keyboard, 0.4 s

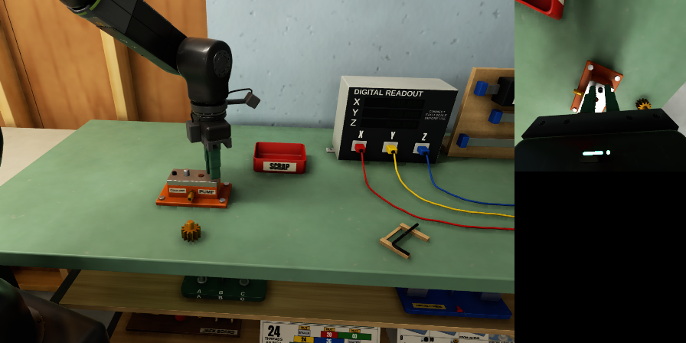R -87 349 621, 1 100 1, 42 1 -91, 16. Camera 415, 1 49 87, 100 -2 0

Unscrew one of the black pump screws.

> f1 x6
